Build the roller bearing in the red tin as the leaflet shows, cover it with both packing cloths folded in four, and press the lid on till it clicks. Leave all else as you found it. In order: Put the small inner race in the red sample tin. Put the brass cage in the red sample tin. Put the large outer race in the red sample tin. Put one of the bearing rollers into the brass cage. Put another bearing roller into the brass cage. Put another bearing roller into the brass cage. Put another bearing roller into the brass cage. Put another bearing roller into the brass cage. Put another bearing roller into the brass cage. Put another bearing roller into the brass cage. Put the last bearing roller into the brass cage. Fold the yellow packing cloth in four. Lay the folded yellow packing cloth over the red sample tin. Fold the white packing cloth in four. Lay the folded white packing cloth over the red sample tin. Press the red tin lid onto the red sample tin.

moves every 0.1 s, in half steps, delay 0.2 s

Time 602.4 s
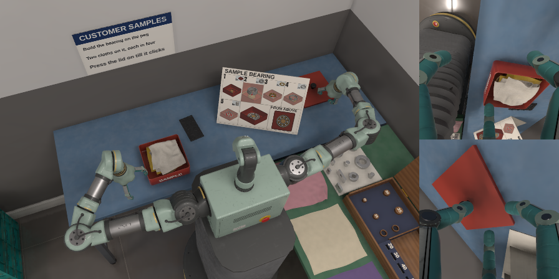C558 R654865550496589545435532431052t500466647i529517647m471517647e660807453 L420848414513598514410506543117t500567647i558467647m442467647e392810342

R480524561e450498567 L472506466503460491500t500506500i506497500m494497500
R481522553t500499500i501500500e451502563 L474504467505460491500t500505500
R481520544m499501500 L476504468505462491500t500506500i505497500m495497500
R484516537 L479504471505466491500t500505500i504497500m496497500
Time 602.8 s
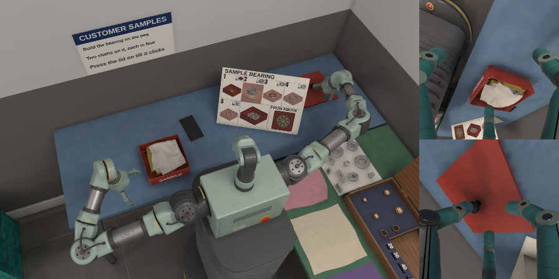C558 R651870561495588548435534431054t500465647i530518647m470517647e653805464 L415849409514597520403510520132t500574647i564463647m436463647e396820334

R487514529 L482502474503470492500t500504500i504498500m496498500
R489510524 L486502480502478494500
R492506516 L488500485501484496500t500501500
R496502511 L493500491501490498500
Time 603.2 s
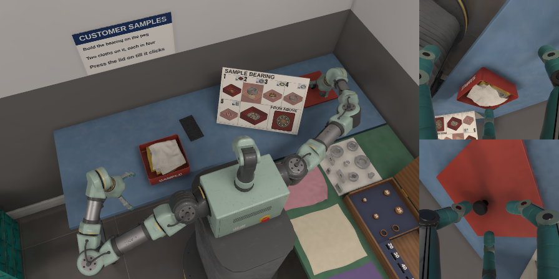C558 R648874569495588548435534432055t500464647i531518647m469518647e645807473 L411850404515596526401515499142t500581647i570459647m430459647e401828327

hold
R498498499
hold
hold
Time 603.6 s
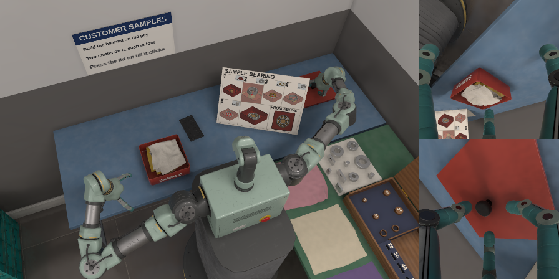C558 R647875571495588548435534432055t500464647i531518647m469518647e643808475 L410851403514595527402517493142t500582647i571459647m429459647e402829326

hold
hold
R502498501500502500500
R504500501499504502500t500501500i499500500m501499500
R502504505499508504500
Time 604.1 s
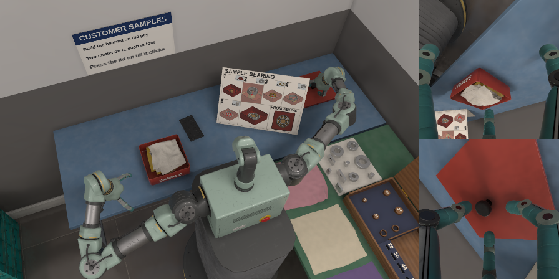C558 R647875571495588548435534432055t500464647i531518647m469518647e643808474 L410851403514595527402517493142t500582647i571459647m429459647e402829326

R500506506500510504500
R497506508500510504500t500502499i497498499m503498499
R497506509500512504500t500506499i493496498m507496498
R497506509498512506500t500501499i498499499m502499499
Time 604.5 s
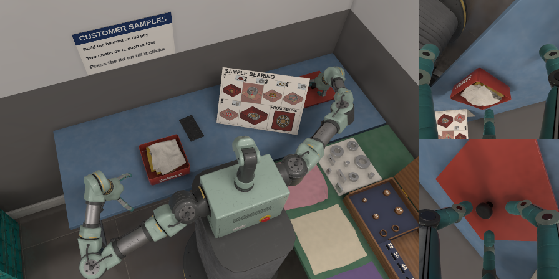C558 R647876573496588548431532435053t500466647i530517647m470517647e642809476 L410851403514595527402517493142t500582647i571459647m429459647e402829326

R497506509498512506500t500499500i501501500m499501500
R498506510498512506500t500499501i501500501m500500501
R498506510498512506500t500501501i501500501m499500501
R499506508498512506500
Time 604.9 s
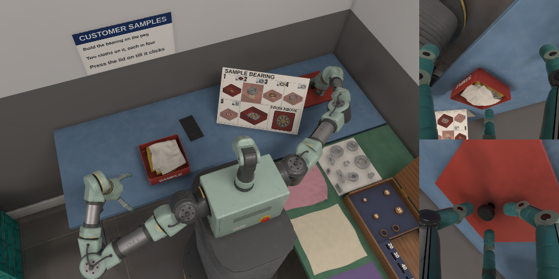C558 R647878575496588547426529439049t500467646i528516646m472516646e638810479 L410851403514595527402517493142t500582647i571459647m429459647e402829326

R497506508500512504500
R497506508500512504500m501500500
R497506508500512504500t500501500i499500500
R497504509498512506500
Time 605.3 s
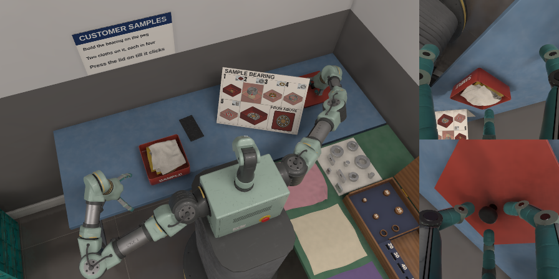C558 R647880576497588547421527445047t500468647i528516647m473515647e635812481 L410851403514595527402517493142t500582647i571459647m429459647e402829326

R497504508498510506500i499499500
R498504506499510504500
R499502504t500501500m501499500
R500502500t500504499i495497499m505497499
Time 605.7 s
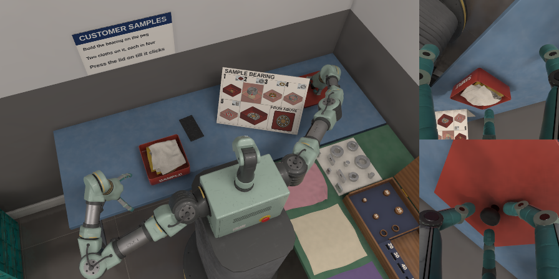C558 R646881578497589546417523449046t500469647i527515647m473516647e631814484 L410851403514595527402517493142t500582647i571459647m429459647e402829326

R498502499t500505500i496498500m504497500
R499502497t500501500i499500500m501499500
Rt500504499i495498498m505497498
R499500497t500503500i497498500m503499500
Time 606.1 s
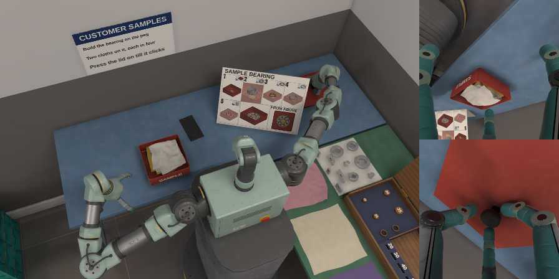C558 R646882579498589546416523451038t500473646i524513646m477513646e629815485 L410851403514595527402517493142t500582647i571459647m429459647e402829326

R499500497t500503499i497498499m504498499
Rt500504499i495497499m505497499
Rt500504499i494497498m506497498
Rm505497498
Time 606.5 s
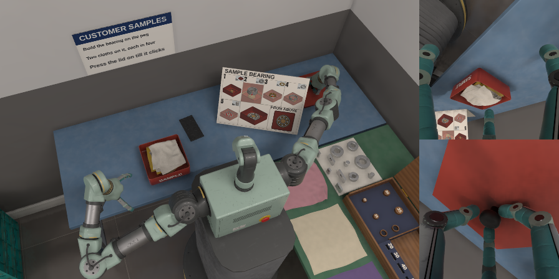C558 R646882579498589546416523451031t500476646i521512646m480512646e629815485 L410851403514595527402517493142t500582647i571459647m429459647e402829326

Ri497499500m504498499
Rt500501500i499499500m502499499
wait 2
R503498492497500501500i499500500
R505498487496500500500m502499500
R506498483494500500500
R508498477492500499500i498499499m503499499
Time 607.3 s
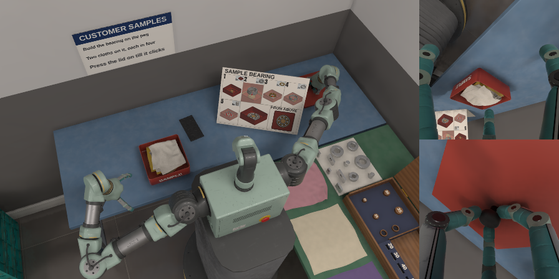C558 R646882579498589545416523451027t500479646i519510646m481511645e629816485 L410851403514595527402517493142t500582647i571459647m429459647e402829326

R509498476491500501500m504499499
R510498472489500500500m503499500
R511498470489500500500i499500500m502500500
R512500468487500500500i499500500
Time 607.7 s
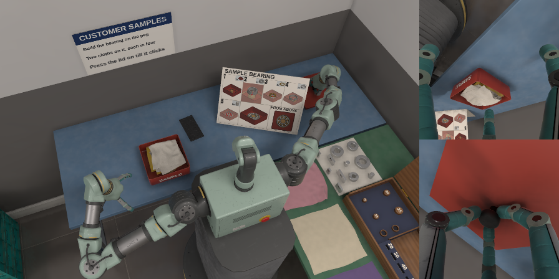C558 R648883575498591541416521450027t500479646i518510645m481510646e630815484 L410851403514595527402517493142t500582647i571459647m429459647e402829326

R513500466485500499500t500501500i499500500m501500499
R515500465485500499500t500499500i501500500m499500500
R516500463485500499500
R516500461485500499500t500499500
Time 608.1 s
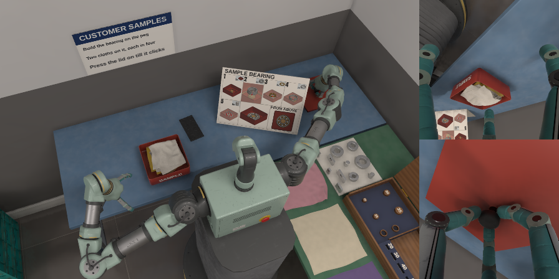C558 R649883571498593536416518448027t500478646i518511646m481511646e632814484 L410851403514595527402517493142t500582647i571459647m429459647e402829326

R515500459484500498500
R515500459483500500500
R515500461483500500500m501500499
R516500461483500500500
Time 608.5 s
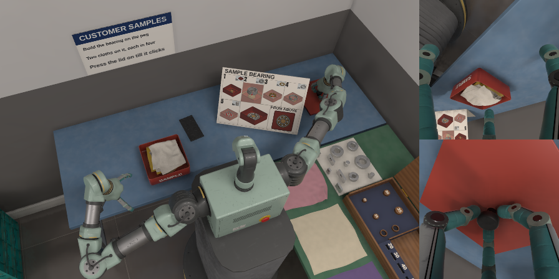C558 R652883565499596528416514447030t500477646i519511646m479511646e633813482 L410851403514595527402517493142t500582647i571459647m429459647e402829326

R515500461484500498500
R515500459484500498500m502500499
R515500459485500499500
R516500461485500499500
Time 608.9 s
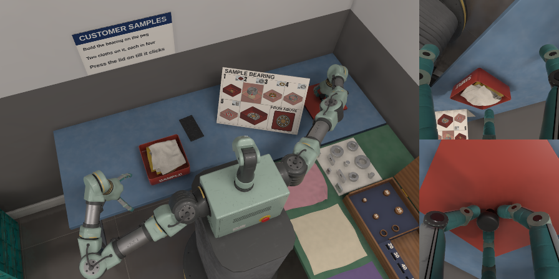C558 R655884558499599517416509446030t500477646i519511646m479511646e634813482 L410851403514595527402517493142t500582647i571459647m429459647e402829326

R514500462485500499500
R513500464485500499500
R511500466487500500500
R512498468487500500500
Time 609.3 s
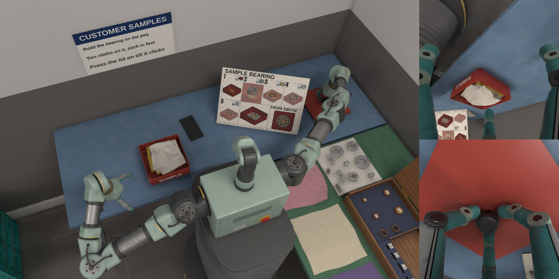C558 R658885552500600508416505445029t500477646i519511646m480512645e635813481 L410850403514595527402517493142t500582647i571459647m429459647e402829326

R511498470489500500500m500499501
R510498474491500501500
R506498477
R505498481
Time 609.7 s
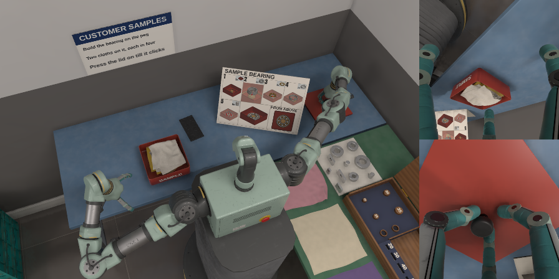C558 R660885547500600502416501445030t500477646i519511646m480511646e635814481 L410851403514595527402517493142t500582647i571459647m429459647e402829326

R503498486
hold
hold
Rm500500499
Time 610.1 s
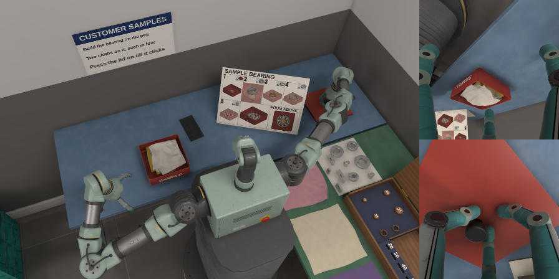C558 R661885544500600500416500445029t500477646i519511646m480511646e638813479 L410850403514595527402517493142t500582647i571459647m429459647e402829326

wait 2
R499494497t500494500i506504500m495504500
Rt500493501m494504501
R499492502501500498500i506504501
R496494505503500497500t500497501m497502501
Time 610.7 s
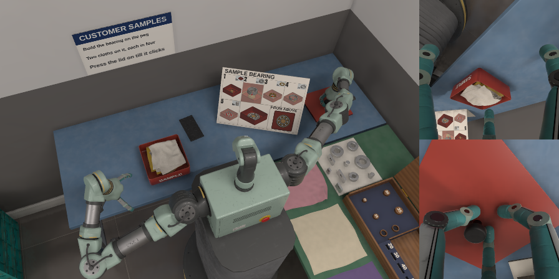C558 R661885544500600500416500445035t500474646i522512646m478512646e638813479 L410851403514595527402517493142t500582647i571459647m429459647e402829326

R494494511t500498500
R493496514505500498500i501501500
R492494516508500496500
R492496516508500496500
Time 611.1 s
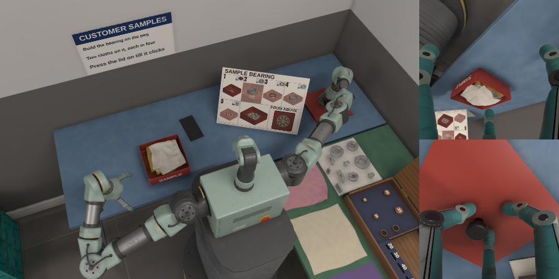C558 R661885546501600501416501445044t500469647i526515647m474515647e637813480 L410851403514595527402517493142t500582647i571459647m429459647e402829326

R493494514506500496500
R494496511505500498500
R495496507
R497496503
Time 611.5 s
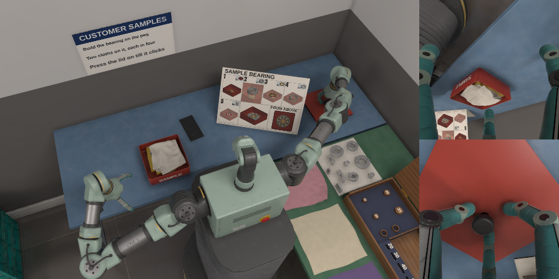C558 R660884549503600505416505445045t500469647i526516647m474515647e637812480 L410850403514595527402517493142t500582647i571459647m429459647e402829326

hold
Rt500504500i497498500m504498500
Rt500505500i496497500
R500498496t500502499i498498499m503498499
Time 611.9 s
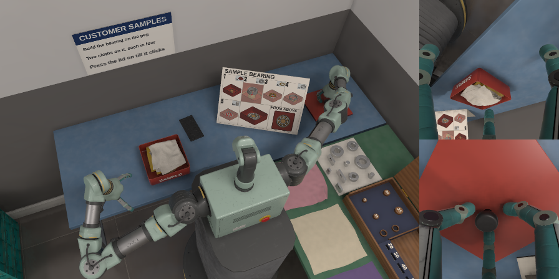C558 R659884550503600506417506445045t500469647i526516647m474515647e637812480 L410851403514595527402517493142t500582647i571459647m429459647e402829326

Rt500504499i494496498m506496498
Rt500501500i498499500m502499500
Rt500504499i496498499m505498499
R501498498t500503501i498499501m502499501
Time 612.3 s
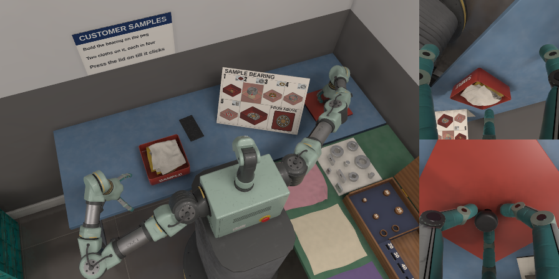C558 R659884550503600506417506445036t500473646i523513646m478512646e637812480 L410851403514595527402517493142t500582647i571459647m429459647e402829326

Rt500503501
Rt500501500i499500500m501499500
Rt500504498i494497498m506497498
Rt500504498m506497498
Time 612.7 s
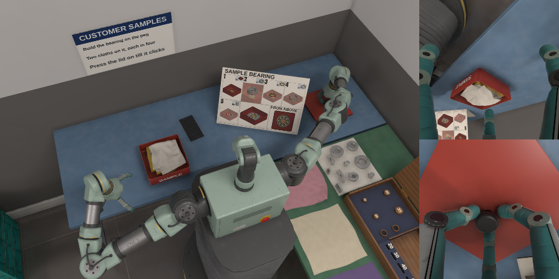C558 R659884550503600506416506445029t500477647i520511646m481511646e637813480 L410851403514595527402517493142t500582647i571459647m429459647e402829326

hold
Rt500502500i499499500m502498499
hold
hold
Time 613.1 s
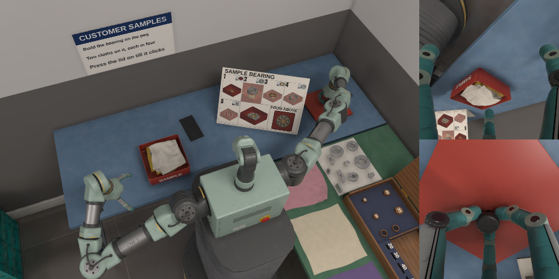C558 R659885550503600506417506445022t500479645i515509645m485510645e637813480 L410851403514595527402517493142t500582647i571459647m429459647e402829326

Rt500503499i498499499m502497499
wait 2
R500496494
R502496488497500501500
R504498484495500502500i499499500
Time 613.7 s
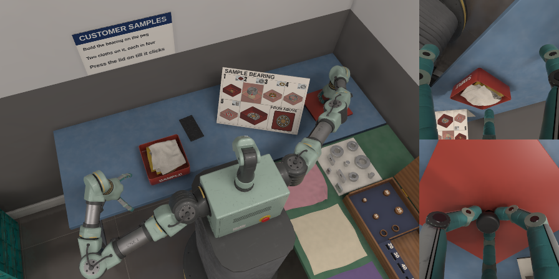C558 R659885550503600506417506445021t500479646i515509645m485509646e637813480 L410851403514595527402517493142t500582647i571459647m429459647e402829326

R505500481495500502500
R503500480494500504500
R506500479494500504500
R505500481494500504500
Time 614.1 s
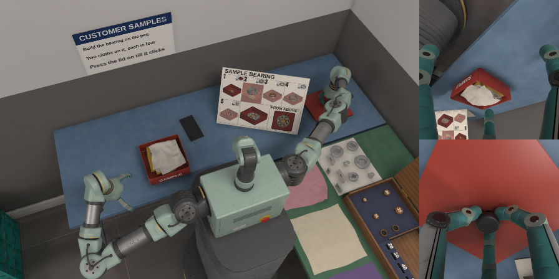C558 R660885548502600504416504445021t500480646i515509645m485509646e637813480 L410850403514595527402517493142t500582647i571459647m429459647e402829326

R504500484495500502500t500501500
R502498488
hold
Rt500501500i499500500
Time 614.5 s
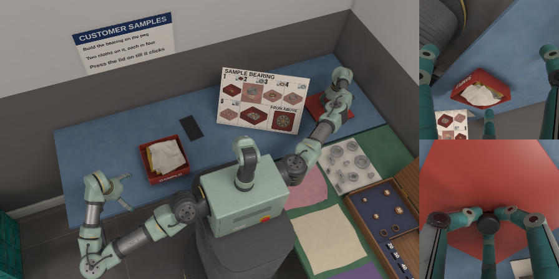C558 R661885545500600501416500445019t500481645i514508645m485508645e637814479 L410851403514595527402517493142t500582647i571459647m429459647e402829326

Rm502499500
hold
Rt500501500i499499500
R499498497t500506498i494496497m508496496
R499500497t500511495i487492493m515492492
R499502497t500513494i484491491m517491490
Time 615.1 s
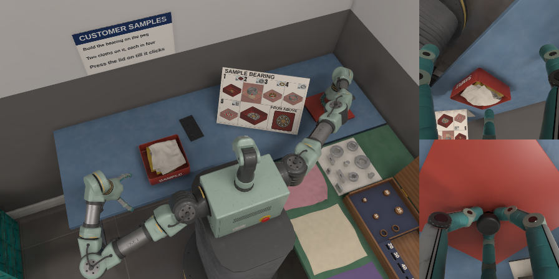C558 R661885545500600500416500445016t500482645i513508645m486507645e638814479 L410851403514595527402517493142t500582647i571459647m429459647e402829326

Rt500508496i490494494m511493493
R499502497t500509496i488493493m513492492
Rt500512495i485492491m516490490
Rt500514493i483490488m518489488
Rt500515492i480489486m520487486
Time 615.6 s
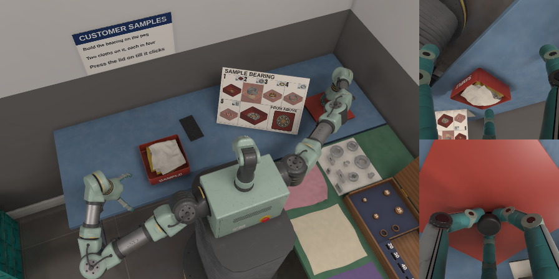C558 R661886545500600500416500445012t500484644i511507644m488507644e637814479 L410851403514595527402517493142t500582647i571459647m429459647e402829326

L501498498
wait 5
R500492496
R501484496
R504470495t500512495i483490489m517489489
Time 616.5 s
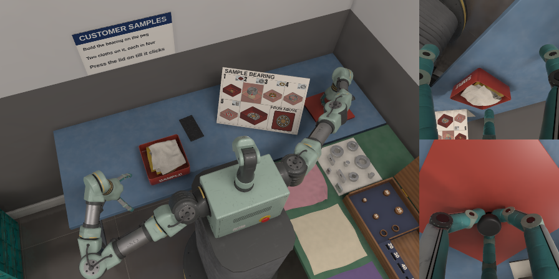C558 R661886545500600500416500445011t500485644i511506644m489507644e637814480 L410851403514595527402517493142t500582647i571459647m429459647e402829326

R507456494t500508497i488493492m513491492
R510442489
R519434484i487493492
R526424476t500509496i486492491m515491491
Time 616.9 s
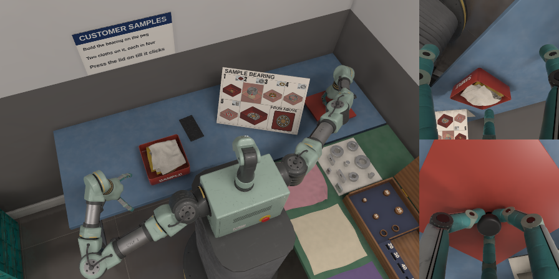C558 R662880544500600500416500445011t500485644i511507644m489507644e639811478 L410851403514595527402517493142t500582647i571459647m429459647e402829326

R531418467t500511495i483491489m517489489
R534414449t500513494i481489487m519488487
R531416428t500514493i480489486m520487486
R521424408
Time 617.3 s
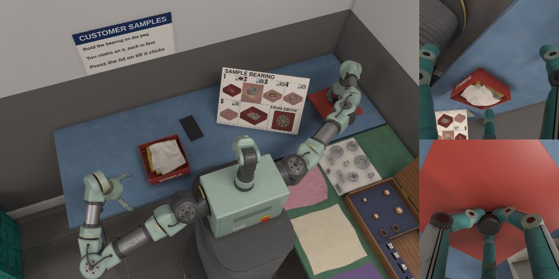C558 R667868540500600500416500445011t500485644i511507644m489507644e646805472 L410851403514595527402517493142t500582647i571459647m429459647e402829326

R508432392
R492442384
R481450380
R469458377
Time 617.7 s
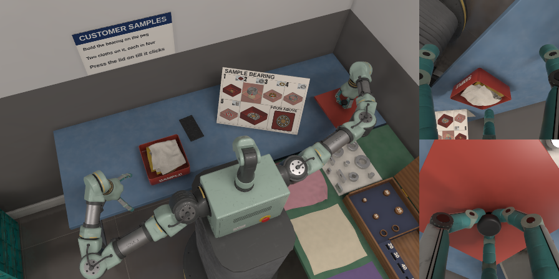C558 R670856523500600500416501445011t500485644i510507644m489507644e660804454 L410851403514595527402517493142t500582647i571459647m429459647e402829326

R460464378
R451470379e530542413
R441474384e525530415
R430478391e520508422
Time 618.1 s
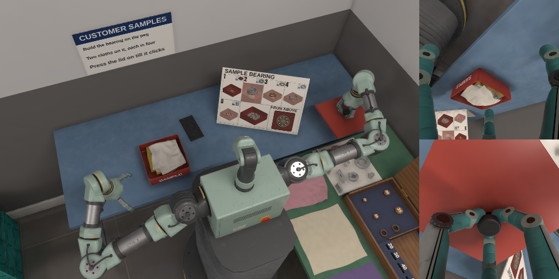C558 R664850503501600501416501445011t500485644i510507644m489507644e668811436 L410851403514595527402517493142t500582647i571459647m429459647e401829326

R421478398e516490427
R407480410
R396482423
R384486440
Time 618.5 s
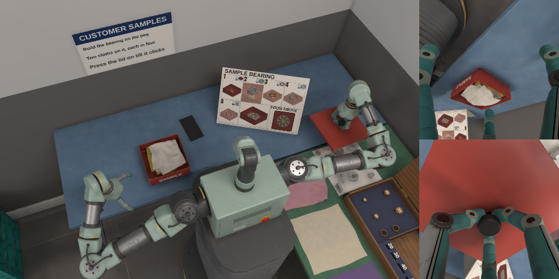C558 R652847486501600501416502445011t500485644i510507644m489507644e671812423 L410850403514595527402517493142t500582647i571459647m429459647e402828326

R376488454e498482523
R371490469
R368492481
R367492491
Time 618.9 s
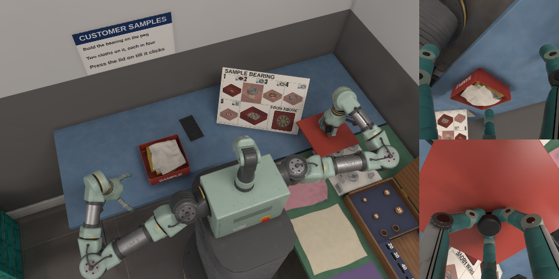C558 R635845478501600501416501445011t500485644i510507644m489507644e671810422 L410851403514595527402517493142t500582647i571459647m429459647e402828326

R368494500
R370498505
R371500510
R373500515
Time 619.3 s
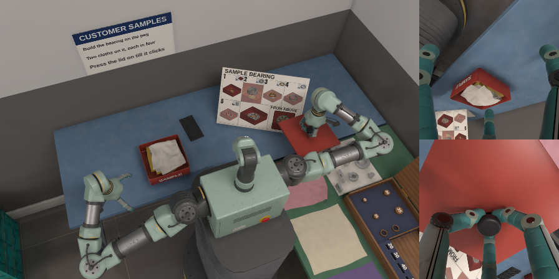C558 R613845477501600500416501445011t500485644i510507644m489507644e668806435 L410851403514595527402517493142t500582647i571459647m429459647e401829326

R372498517e422486631
R373498521e412484627
R373498521e402482621
R373498521e394484614
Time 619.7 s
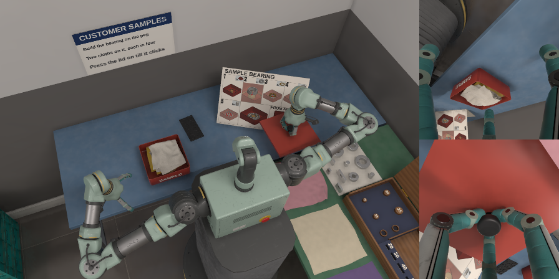C558 R589845480501600500416500445011t500485644i510507644m489507644e654804462 L410851403514595527402517493142t500582647i571459647m429459647e401829326

R373498519e389484604
R373496519
R373498519
R374498517
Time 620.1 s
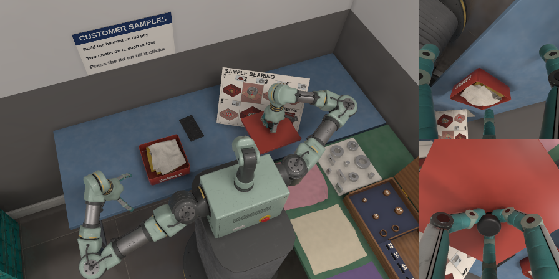C558 R567845484501600500416500445010t500485644i510507644m489507644e636801481 L410851403514595527402517493142t500582647i571459647m429459647e402829326

R373498515t500513494i480489485m521488486
R375498509
R373498504
R373496498e370498539
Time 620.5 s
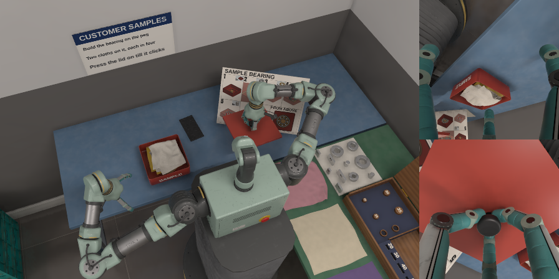C558 R546845487501600500416500445010t500486644i510507644m489507644e614798492 L410851403514595527402517493142t500582647i571459647m429459647e402829326

R372494493
R374494488
R377494482
R377494476
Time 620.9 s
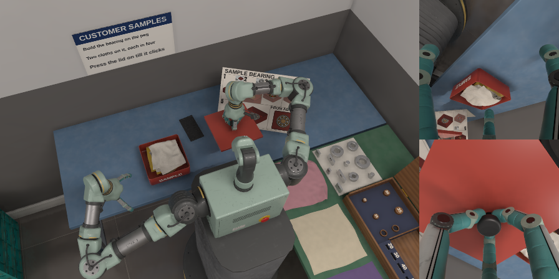C558 R527845487501600500416500445010t500486644i510507644m489507644e598797497 L409851403514595527402517493142t500582647i571459647m429459647e402829326

R378496472e368502498
R378498466e373504491
R380502462e371510484
R380508460e374508477
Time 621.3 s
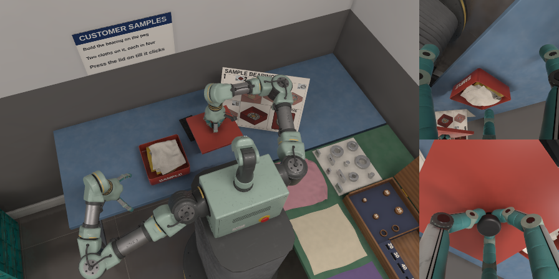C558 R506845483501600500416501445010t500486644i510507644m489507644e576795498 L409851403514595527402517493142t500582647i571459647m429459647e402829326

R383512459
R384520457
R386526456
R390532457
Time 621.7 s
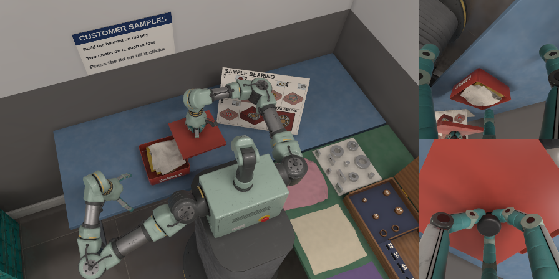C558 R483847475501600500416500445010t500486644i510507644m489507644e550797493 L409851403514595527402517493142t500582647i571459647m429459647e402829326

R398536460e397540451
R407542463
R419544466
R430544470
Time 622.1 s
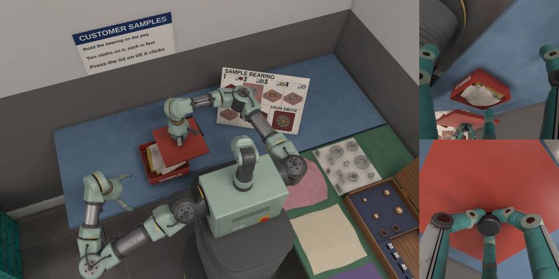C558 R464853469501600500416501445010t500486644i510507644m489507644e532802485 L409851403514595527402517493142t500582647i571459647m429459647e402828326

R439542475t500512494i479490484m520487485
R449536481
R461530484
R473522488
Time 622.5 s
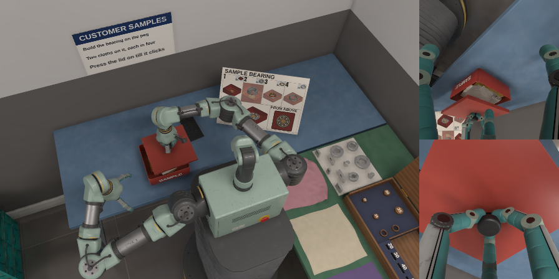C558 R454860465501600500416500445010t500486644i510507643m489507644e524807479 L409851403514595527402517493142t500582647i571459647m429459647e402828326

R482516491
R489508494
hold
hold
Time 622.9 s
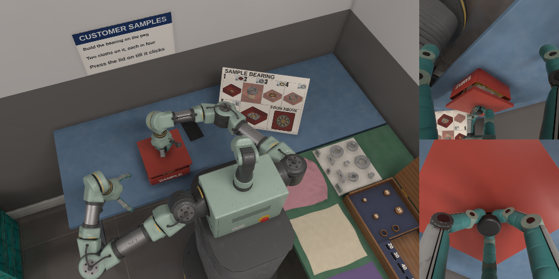C558 R449865463501600500416500445010t500486644i510507643m489507644e518810475 L409851403514595527402517493142t500582647i571459647m429459647e402828326

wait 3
R504496500
R506496500
hold
R506496500
hold
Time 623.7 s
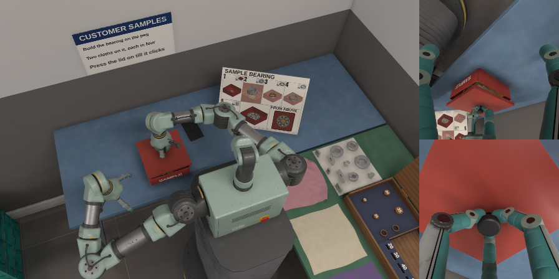C558 R448865463500600500416500445010t500486644i510507643m489507644e518811474 L409851403514595527402517493142t500582647i571459647m429459647e402828326

hold
R503496499
hold
R503498499
R501500496500502500500
R501504496502504501500
R500508494
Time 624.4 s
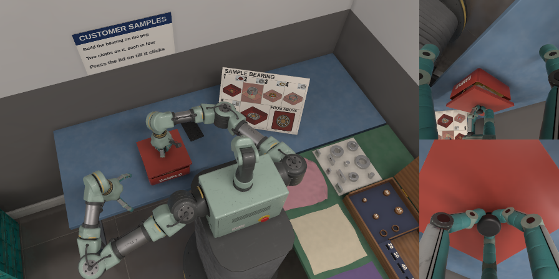C558 R449865463500600500416500445010t500486644i510507643m489507644e518811475 L409851403514595527402517493142t500582647i571459647m429459647e402828326

R501510496502504501500
R501510496502504501500
R503510497
R503506497
